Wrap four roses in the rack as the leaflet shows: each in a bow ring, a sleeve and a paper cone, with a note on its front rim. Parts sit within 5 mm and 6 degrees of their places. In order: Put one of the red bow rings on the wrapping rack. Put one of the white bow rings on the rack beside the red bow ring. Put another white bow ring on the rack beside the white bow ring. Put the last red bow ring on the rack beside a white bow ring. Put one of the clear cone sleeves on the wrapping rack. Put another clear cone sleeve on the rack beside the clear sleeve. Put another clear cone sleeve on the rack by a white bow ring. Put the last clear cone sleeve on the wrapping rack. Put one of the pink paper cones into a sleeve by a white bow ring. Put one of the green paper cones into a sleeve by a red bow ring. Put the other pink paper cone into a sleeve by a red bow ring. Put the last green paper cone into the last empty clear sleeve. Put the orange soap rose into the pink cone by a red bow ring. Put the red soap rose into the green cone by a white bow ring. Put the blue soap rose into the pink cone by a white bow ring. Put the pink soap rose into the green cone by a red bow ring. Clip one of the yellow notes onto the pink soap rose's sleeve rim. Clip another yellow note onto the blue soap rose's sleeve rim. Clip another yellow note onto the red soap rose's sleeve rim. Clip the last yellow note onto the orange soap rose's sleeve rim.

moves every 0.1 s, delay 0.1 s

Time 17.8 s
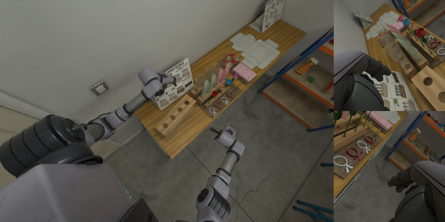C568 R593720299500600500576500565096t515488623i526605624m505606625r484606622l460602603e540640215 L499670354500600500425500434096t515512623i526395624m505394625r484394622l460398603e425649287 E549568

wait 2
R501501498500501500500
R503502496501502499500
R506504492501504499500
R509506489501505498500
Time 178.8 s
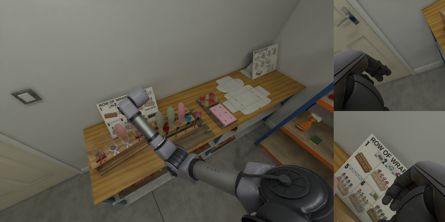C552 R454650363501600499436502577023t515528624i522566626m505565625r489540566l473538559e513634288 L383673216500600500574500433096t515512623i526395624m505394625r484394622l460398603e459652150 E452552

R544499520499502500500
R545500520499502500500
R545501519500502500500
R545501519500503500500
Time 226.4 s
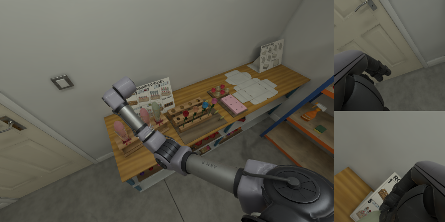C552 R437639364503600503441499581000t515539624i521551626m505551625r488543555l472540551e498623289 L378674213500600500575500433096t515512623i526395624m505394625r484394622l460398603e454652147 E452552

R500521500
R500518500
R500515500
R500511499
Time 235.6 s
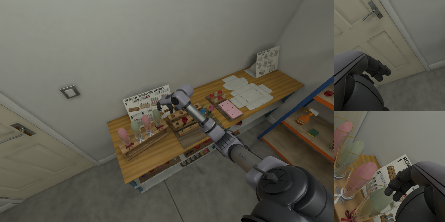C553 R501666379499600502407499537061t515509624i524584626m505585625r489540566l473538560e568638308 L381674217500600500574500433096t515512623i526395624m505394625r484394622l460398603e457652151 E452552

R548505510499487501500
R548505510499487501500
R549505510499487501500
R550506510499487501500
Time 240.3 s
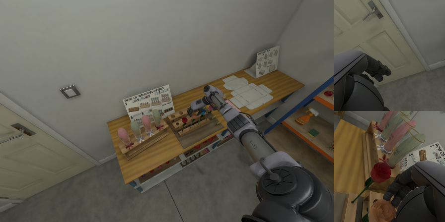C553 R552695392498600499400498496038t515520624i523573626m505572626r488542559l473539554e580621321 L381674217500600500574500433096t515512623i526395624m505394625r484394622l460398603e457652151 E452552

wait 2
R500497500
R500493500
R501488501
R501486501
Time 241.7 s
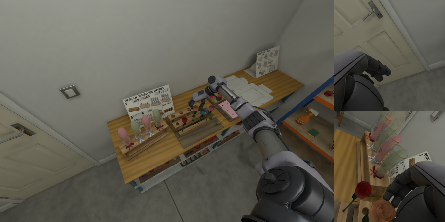C553 R551672393499600499400499496038t515520624i523573626m505572626r488542559l473539554e594613320 L381674217500600500574500433096t515512623i526395624m505394625r484394622l460398603e457652151 E452552

R485466509
R483467511500498500500
R479467512
R478468511500499500500
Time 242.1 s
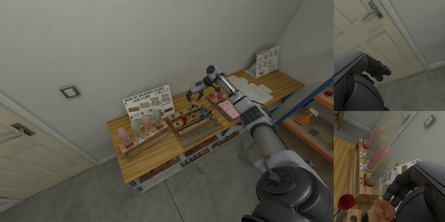C553 R544657397498600500400498494038t515520624i523573626m505572626r488542559l473539554e591610323 L381674217500600500574500433096t515512623i526395624m505394625r484394622l460398603e457652151 E452552

R477468508500498500500
R474468506500498500500
R470468502500498500500
R469469498
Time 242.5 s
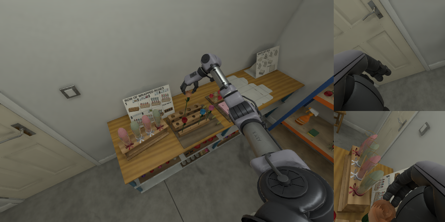C553 R532641400498600500400498491038t515520624i523573626m505572626r488542559l473539554e576608329 L381674217500600500574500433096t515512623i526395624m505394625r484394622l460398603e457652151 E452552

R467470495500498500500
R466472493
R465472491501498500500
R466473490501498500500
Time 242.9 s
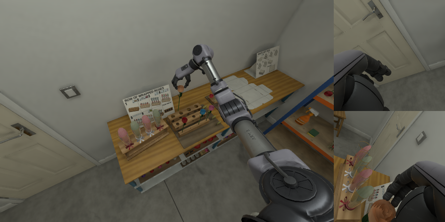C552 R520630398498600500401498490038t515520624i523573626m505572626r488542559l473539554e569607331 L381674217500600500574500433096t515512623i526395624m505394625r484394622l460398603e457652151 E452552

R465474489500498500500
R464477488
R462481485500499500500
R462486483
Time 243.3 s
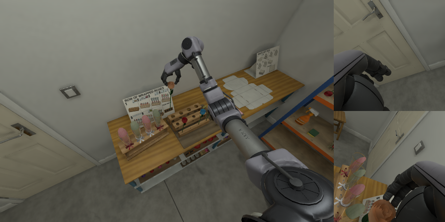C552 R502619392498600501401498487038t515520624i523573626m505572626r488542559l473539554e554606331 L381674217500600500574500433096t515512623i526395624m505394625r484394622l460398603e457652151 E452552

R461492480500499500500t499506499m500497499
R461496479
R461499477500499501500
R460500476
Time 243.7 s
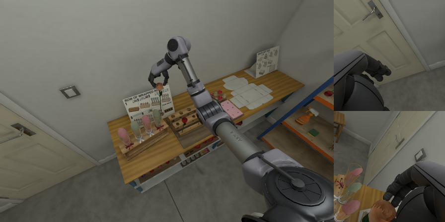C553 R487616384498600501401498486037t514520624i523573626m505571625r488542559l473539554e544608329 L381674217500600500574500433096t515512623i526395624m505394625r484394622l460398603e457652151 E452552

R462500477500499500500
R461499477
R460500477500499500500t502506499
R462500477
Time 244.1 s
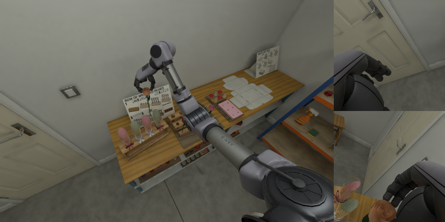C552 R468616373498600501401498485037t514520624i523573626m505571625r488542559l473539554e528612322 L381674217500600500574500433096t515512623i526395624m505394625r484394622l460398603e457652151 E452552

R461500476
R462500477
R461500476500499500500
R462499477
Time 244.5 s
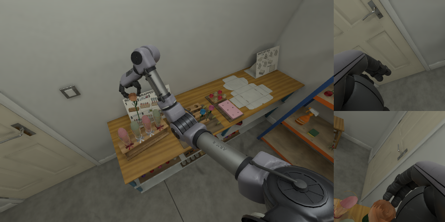C553 R454616364498600501401498484037t515520624i523573626m505571625r488542559l473539554e517612316 L381674217500600500574500433096t515512623i526395624m505394625r484394622l460398603e457652151 E452552

R461498477
R462499477
R464501478
R467503480501499500500
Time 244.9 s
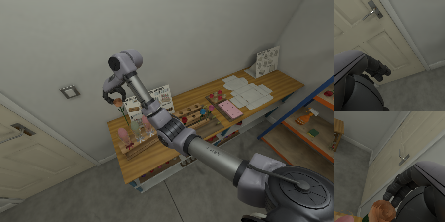C553 R437616354498600501401498484037t515520624i523573626m505571625r488542559l473539554e505610308 L381674217500600500574500433096t515512623i526395624m505394625r484394622l460398603e457652151 E452552

R475511485
R484518491
R493521496
R498519499
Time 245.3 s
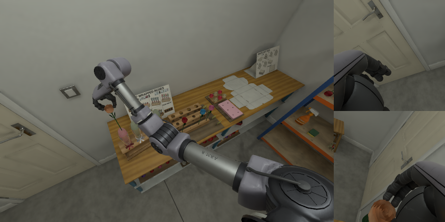C553 R428622349498600501402498483037t515520624i523573626m505571625r488542559l473539554e498609301 L381674217500600500574500433096t515512623i526395624m505394625r484394622l460398603e457652151 E452552

R500515500
R500511500
hold
R500502500
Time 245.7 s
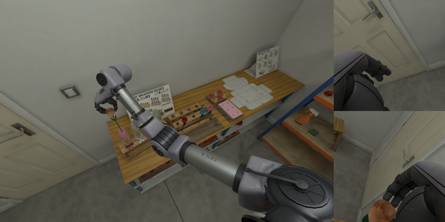C553 R428627349498600501402498483037t515520624i523573626m505571625r488542559l473539554e499612300 L381674217500600500574500433096t515512623i526395624m505394625r484394622l460398603e457652151 E452552

hold
hold
R500503500
R500507500499500500500
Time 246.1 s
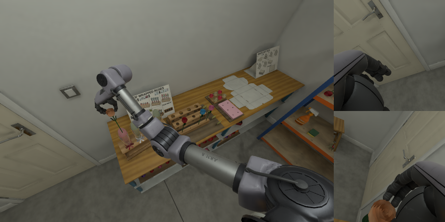C553 R428628349498600502402498483037t515520624i523573626m505571625r488542559l473539554e499612300 L381674217500600500574500433096t515512623i526395624m505394625r484394622l460398603e457652151 E452552

R501511500
R501514501499500500500
R500518500499500500500
R500522500499500500500
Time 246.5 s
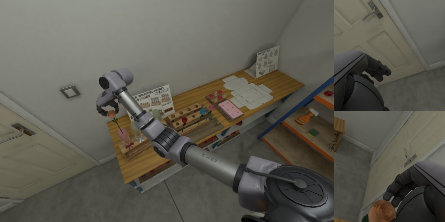C553 R428634349498600500402498483037t515520624i523573626m505571625r488542559l473539554e501615299 L381674217500600500574500433096t515512623i526395624m505394625r484394622l460398603e457652151 E452552

R500524499499500500500
R500526500
R500529500
R500529500
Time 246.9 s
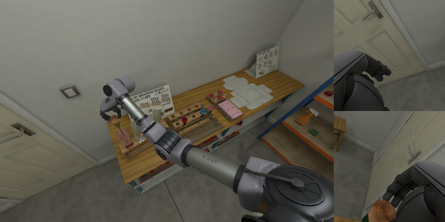C552 R428644349498600499402498483037t515520624i523573626m505571625r488542559l473539554e502617298 L381674217500600500574500433096t515512623i526395624m505394625r484394622l460398603e457652151 E452552

R500529500
R500529500
R500529500
R500528500
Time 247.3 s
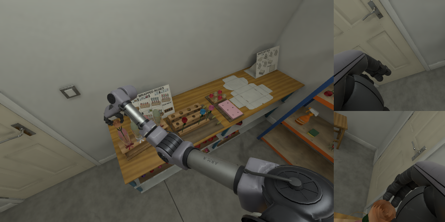C553 R428656349498600499402498483037t515520624i523573626m505571625r488542559l473539554e504621297 L381674217500600500574500433096t515512623i526395624m505394625r484394622l460398603e457652151 E452552

R500527500
R500523500
R500518500
R500515500
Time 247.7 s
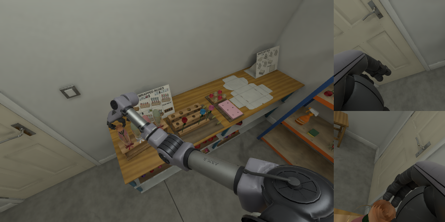C553 R428667349498600499402498483037t515520624i523573626m505571625r488542559l473539554e505622296 L381674217500600500574500433096t515512623i526395624m505394625r484394622l460398603e457652151 E452552

R500512500t499506499
R500509500
R500505500
hold
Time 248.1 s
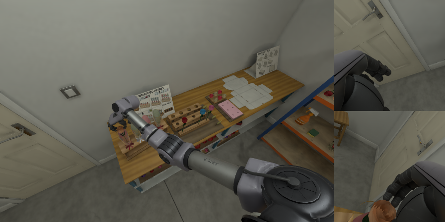C553 R428672349498600499402498483037t514520624i523573626m505571625r488542559l473539554e505623296 L381674217500600500574500433096t515512623i526395624m505394625r484394622l460398603e457652151 E452552

hold
Rt502506499
R500502500
R500504500
R500505500
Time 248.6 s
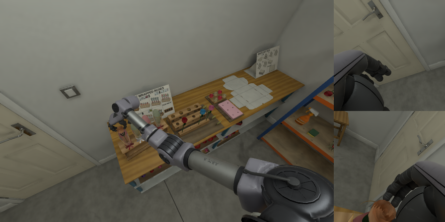C553 R428672349498600499402498483037t515520624i523573626m505571625r488542559l473539554e505623296 L381674217500600500574500433096t515512623i526395624m505394625r484394622l460398603e457652151 E452552

R500505500
R500505500
R500505500
R500505500
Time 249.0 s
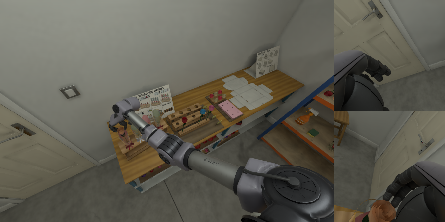C553 R428675349498600499402498483037t515520624i523573626m505571625r488542559l473539554e505623296 L381674217500600500574500433096t515512623i526395624m505394625r484394622l460398603e457652151 E452552

R500505500
R500505500
R500505500
R500505500
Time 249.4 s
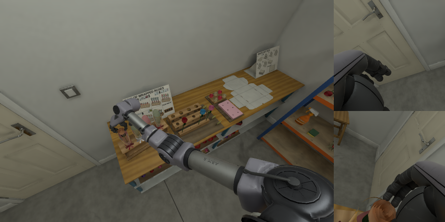C553 R428677349498600499402498483037t515520624i523573626m505571625r488542559l473539554e505622297 L381674217500600500574500433096t515512623i526395624m505394625r484394622l460398603e457652151 E452552

R500505500
R500505500
R500505500
R500505500
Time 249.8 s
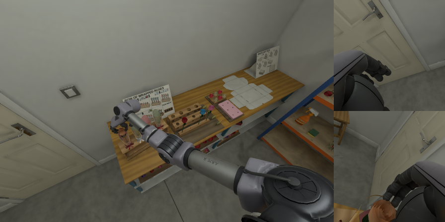C553 R428679349498600499402498483037t515520624i523573626m505571625r488542559l473539554e505622297 L381674217500600500574500433096t515512623i526395624m505394625r484394622l460398603e457652151 E452552

R500504500
R500503500
hold
hold
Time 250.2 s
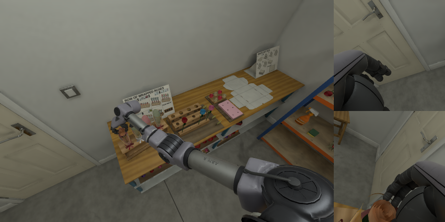C553 R428681349498600499402498483037t515520624i523573626m505571625r488542559l473539554e505622297 L381674217500600500574500433096t515512623i526395624m505394625r484394622l460398603e457652151 E452552

hold
Rt500503500i500498500m500499500
Rt501500500i500499500m500499500
Rt500499500i500501500m500501500
hold
Rt500499500i500501500m500502500
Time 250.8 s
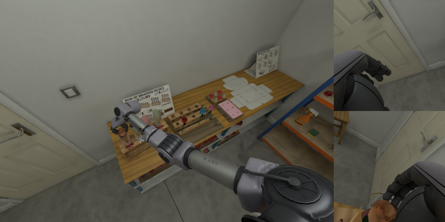C553 R428681349498600499402498483039t515518624i523573626m505572626r488542559l473539554e505622297 L381674217500600500574500433096t515512623i526395624m505394625r484394622l460398603e457652151 E452552

Ri500502500m500502500
Rt500497500i500504500m500504500
Ri500504500m500504500r500499502l500500501
Rt500499500m500503500r500499504l500499503
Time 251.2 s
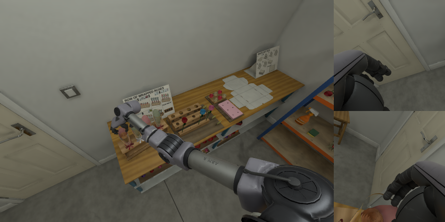C553 R428681349498600499402498483043t515517624i523576626m505575626r488542559l473539554e505622297 L381674217500600500574500433096t515512623i526395624m505394625r484394622l460398603e457652151 E452552

hold
Rr500499503l500500503
Rl500500502
R500498500i500500499r500499502l500500502
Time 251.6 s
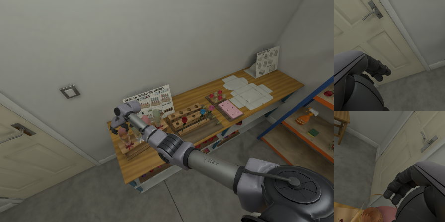C553 R428681349498600499402498483047t515516624i523578626m505578626r489541563l473538557e505622297 L381674217500600500574500433096t515512623i526395624m505394625r484394622l460398603e457652151 E452552

R500495500
R500492500
R500490500r500500501
R500488500
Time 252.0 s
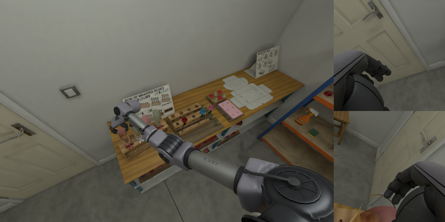C553 R428679349498600499402498483047t515516624i523578625m505578626r489540565l473538559e505622297 L381674217500600500574500433096t515512623i526395624m505394625r484394622l460398603e457652151 E452552

R500487500
R500488500
R500490500
R501494500
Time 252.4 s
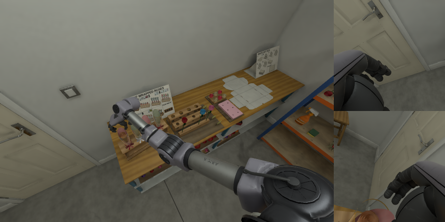C553 R428674349498600499402498483047t515516624i523578625m505578626r489540566l473538559e505623296 L381674217500600500574500433096t515512623i526395624m505394625r484394622l460398603e457652151 E452552

hold
R500500500
hold
hold
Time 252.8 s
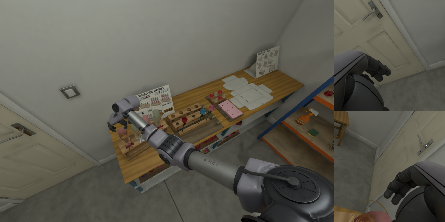C553 R428672349498600499402498483047t515516624i523578625m505578626r489540566l473538559e505623296 L381674217500600500574500433096t515512623i526395624m505394625r484394622l460398603e457652151 E452552

hold
hold
hold
R503498501t500499500i500501500m500502499
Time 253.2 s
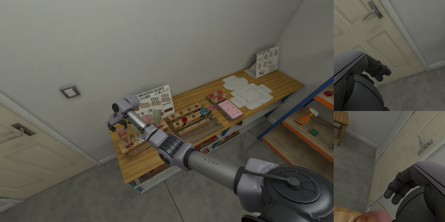C553 R428672349498600499402498483047t515516624i523578625m505578626r489540566l473538559e505623296 L381674217500600500574500433096t515512623i526395624m505394625r484394622l460398603e457652151 E452552

R508496503t500495500i500505500m500505499
R515497506t500493500i501506500m500507500
R520498508500501500500t500495500
R527499511
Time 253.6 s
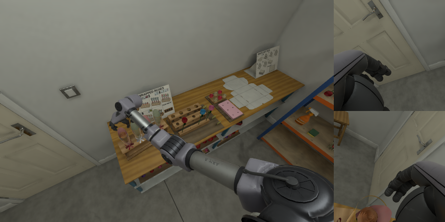C553 R432671351498600499401498483058t515511624i524583625m505584625r489540566l473538559e507625297 L381674217500600500574500433096t515512623i526395624m505394625r484394622l460398603e457652151 E452552

R533500512500501500500
R539500514500502500500
R543500516
R545501517499502500500
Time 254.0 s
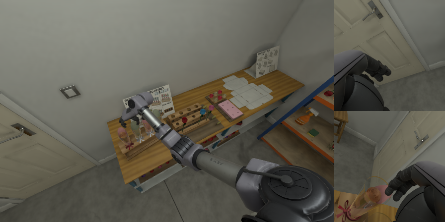C553 R447670356497600500401497485060t515510624i524584625m505585625r489540566l473538559e518632299 L381674217500600500574500433096t515512623i526395624m505394625r484394622l460398603e457652151 E452552

R544501517
R545500517499501499500
R544499516500501499500
R543499517500502500500
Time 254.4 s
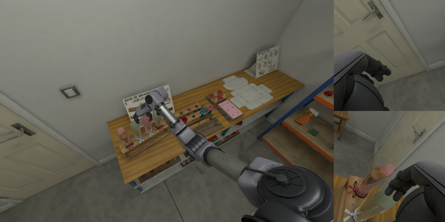C553 R469670364498600499401498488060t515510624i524584625m505585625r489540566l473538559e538637305 L381674217500600500574500433096t515512623i526395624m505394625r484394622l460398603e457652151 E452552

R544500517
R545500517500502500500
R543500516500502500500
R543500516499502500500
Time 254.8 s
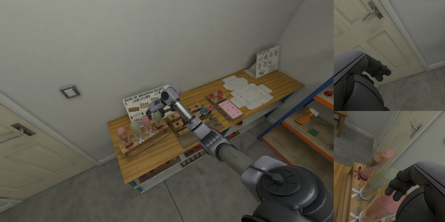C552 R485670370498600500401498490060t515510624i524584625m505585625r489540566l473538559e551637309 L381674217500600500574500433096t515512623i526395624m505394625r484394622l460398603e457652151 E452552

R544500517
R544501517500502500500
R545502516
R543505513500501500500
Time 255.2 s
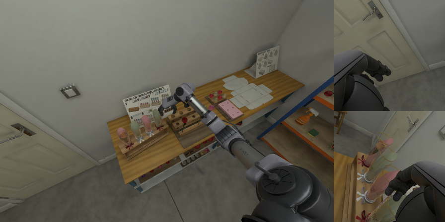C552 R504670377498600499400498493060t515509624i524584625m505585625r489540566l473538559e569632313 L381674217500600500574500433096t515512623i526395624m505394625r484394622l460398603e457652151 E452552

R543509511500502500500
R540513507
R539517504500502500500
R534520503
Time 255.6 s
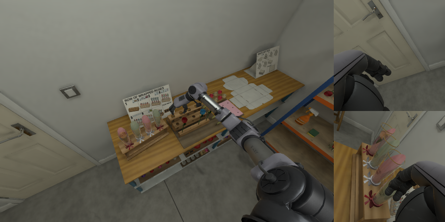C553 R522675381498600499400498495060t515509624i524584625m505585625r489540566l473538559e584626315 L381674217500600500574500433096t515512623i526395624m505394625r484394622l460398603e457652151 E452552

R528521502
R518521501
R509520500500501500500
R503518500
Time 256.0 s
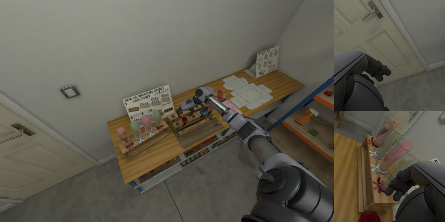C552 R532684382498600499400498496060t515509624i524584625m505585625r489540566l473538559e590624314 L381674217500600500574500433096t515512623i526395624m505394625r484394622l460398603e457652151 E452552

R502516500
R500513500
R499512499
R499512499
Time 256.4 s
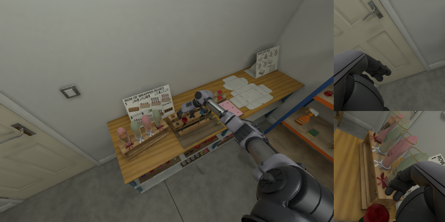C553 R533690382498600499400498497060t515509624i524584625m505585625r489540566l473538559e588627313 L381674217500600500574500433096t515512623i526395624m505394625r484394622l460398603e457652151 E452552

R500510500
R500506501
hold
hold
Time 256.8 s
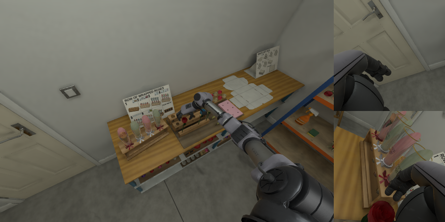C553 R533694382498600499400498497060t515509624i524584625m505585625r489540566l473538559e585628312 L381674217500600500574500433096t515512623i526395624m505394625r484394622l460398603e457652151 E452552

hold
Rt500505500i500496500m500497500
Rt500509500i499492500m500493500
Rt500511500i499490500m500490500
Rt500511500i499490500m500489500
Rt500510500i499490500m500489500
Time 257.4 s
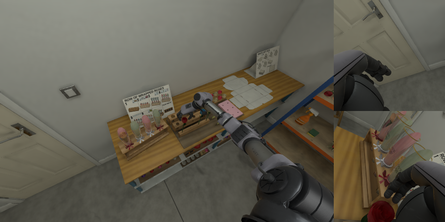C553 R533694382498600499400498497042t515519624i523575625m505576625r489540566l473538559e585628312 L381674217500600500574500433096t515512623i526395624m505394625r484394622l460398603e457652151 E452552

Rt500498500i500501500m500496500
Rt501503499i500499500m500501499r500500499
Rt501505499r500500497l500500498
Rt501506499i500497499m500499499
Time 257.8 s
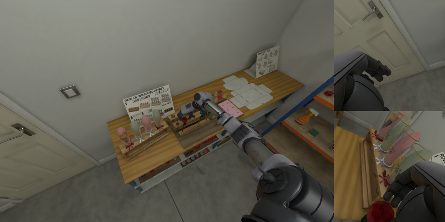C553 R533694382498600499400498497039t515520624i523574625m505573625r489540565l473538559e585628312 L381674217500600500574500433096t515512623i526395624m505394625r484394622l460398603e457652151 E452552

Rr500500497l500500497
Rr500501498
Ri500497500r500501498l500501498
hold
hold
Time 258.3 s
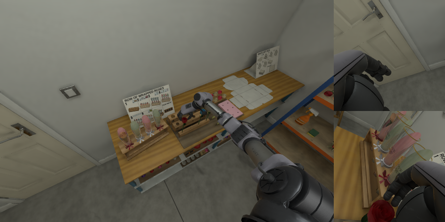C553 R533694382498600499400498497038t515520624i523574625m505573625r489541561l473539555e585628312 L381674217500600500574500433096t515512623i526395624m505394625r484394622l460398603e457652151 E452552

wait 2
R500496500
R500492500
R500488500
R500486500
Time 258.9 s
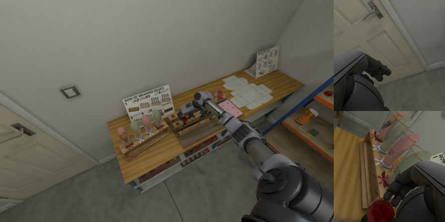C553 R533691382498600500400498497038t515520624i523574625m505573625r489541561l473539555e586628312 L381674217500600500574500433096t515512623i526395624m505394625r484394622l460398603e457652151 E452552

R501483501
R500481501
R499476500
R499472500
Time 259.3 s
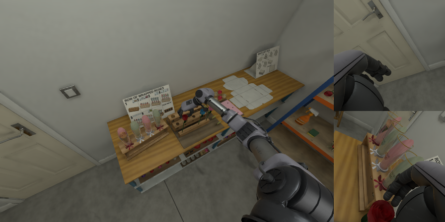C553 R533684382498600500400498497038t515520624i523574625m505573625r489541561l473539555e590625313 L381674217500600500574500433096t515512623i526395624m505394625r484394622l460398603e457652151 E452552

R499469501
R496467503t499504500m500498500
R492467505499499500500
R488466508
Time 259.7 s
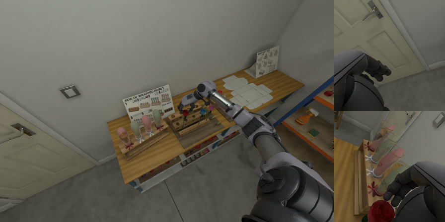C553 R532670383498600500400498496038t514520624i523574625m505573625r489541561l473539555e595619316 L381674217500600500574500433096t515512623i526395624m505394625r484394622l460398603e457652151 E452552

R484466510500499500500
R481467512500498500500
R479467513
R479466513500498500500
